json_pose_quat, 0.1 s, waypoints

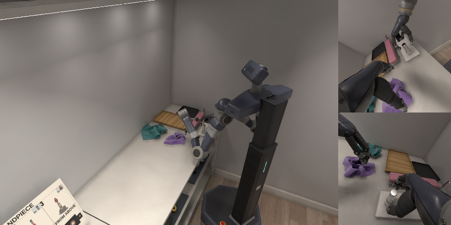R 416 31 82, -3 37 -93, 98 21 5, 53, tips 15 13 124, 24 80 126, 6 81 126, -10 40 66, -21 39 60. L 406 224 124, 0 0 -100, -57 82 0, 96, tips 15 12 123, 21 -106 124, 4 -106 125, -13 -107 122, -28 -104 102. Base. Camera -753 1221 1179, 71 -49 -51, -56 -83 2
{"right": {"position": [0.416, 0.031, 0.082], "rotation": [0.129, -0.613, -0.767, -0.137], "gripper": 0.053, "thumb": [0.015, 0.013, 0.124], "index": [0.024, 0.080, 0.126], "middle": [0.006, 0.081, 0.126], "ring": [-0.010, 0.040, 0.066], "little": [-0.021, 0.039, 0.060]}, "left": {"position": [0.406, 0.224, 0.124], "rotation": [0.002, -0.297, 0.955, 0.002], "gripper": 0.096, "thumb": [0.015, 0.012, 0.123], "index": [0.021, -0.106, 0.124], "middle": [0.004, -0.106, 0.125], "ring": [-0.013, -0.107, 0.122], "little": [-0.028, -0.104, 0.102]}, "base": [0.000, 0.000, 0.000]}

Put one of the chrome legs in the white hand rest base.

{"right": {"rotation": [0.087, -0.602, -0.789, -0.094], "gripper": 0.052, "thumb": [0.015, 0.012, 0.124], "ring": [-0.010, 0.040, 0.065], "little": [-0.022, 0.039, 0.060]}, "left": {"position": [0.406, 0.224, 0.123]}, "base": [0.000, -0.001, 0.001]}
